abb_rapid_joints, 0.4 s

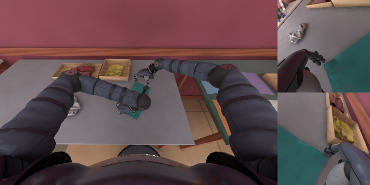R joints 81 21 -105 66 111 -37 -35, 623 -26 50, 0 0 -100, 38 93 0, 82, tips 15 -2 124, 24 96 126, 7 96 125, -10 41 66, -21 39 60. L joints 76 13 -106 113 64 -115 172, 382 74 50, 1 1 -100, -38 -93 -1, 82, tips 15 2 125, 24 -96 125, 7 -95 125, -10 -40 66, -21 -39 59. Torso joints 701. Base. Head 0 54. Camera 122 0 603, 58 0 -81, 0 -100 0
T_ROB_R: MoveAbsJ [81.4,21.0,-104.9,66.1,111.4,-37.0,-35.1], vmax, fine, tool0;
T_ROB_R: g_MoveTo 82.2;
T_ROB_R: Set_thumb [14.7,-1.5,124.4];
T_ROB_R: Set_index [23.6,95.8,125.6];
T_ROB_R: Set_middle [6.6,95.5,124.9];
T_ROB_R: Set_ring [-9.5,40.6,66.3];
T_ROB_R: Set_little [-21.4,39.0,59.5];
T_ROB_L: MoveAbsJ [75.7,12.7,-106.5,112.8,63.7,-115.1,171.6], vmax, fine, tool0;
T_ROB_L: g_MoveTo 82.4;
T_ROB_L: Set_thumb [15.2,1.9,124.7];
T_ROB_L: Set_index [23.6,-95.7,125.4];
T_ROB_L: Set_middle [6.6,-95.3,125.2];
T_ROB_L: Set_ring [-10.0,-39.9,66.0];
T_ROB_L: Set_little [-21.5,-39.3,59.4];
Set_torso [701.2];
Set_base [0.0,0.0,0.0];
Set_head [0.1,54.3];

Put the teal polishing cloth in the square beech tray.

T_ROB_R: MoveAbsJ [81.6,21.1,-105.3,66.6,111.1,-36.6,-34.0], vmax, fine, tool0;
T_ROB_R: g_MoveTo 78.8;
T_ROB_R: Set_thumb [14.8,2.5,124.3];
T_ROB_R: Set_index [23.6,92.0,125.6];
T_ROB_R: Set_middle [6.5,91.4,124.9];
T_ROB_R: Set_ring [-9.5,40.6,66.5];
T_ROB_R: Set_little [-21.1,39.1,58.7];
T_ROB_L: MoveAbsJ [76.4,12.7,-107.0,113.0,64.0,-114.6,171.2], vmax, fine, tool0;
T_ROB_L: g_MoveTo 79.1;
T_ROB_L: Set_thumb [15.3,-1.4,124.7];
T_ROB_L: Set_index [23.6,-92.0,125.4];
T_ROB_L: Set_middle [6.6,-91.1,125.2];
T_ROB_L: Set_ring [-10.4,-40.0,66.0];
T_ROB_L: Set_little [-21.2,-39.3,59.4];
Set_base [0.2,0.0,0.0];
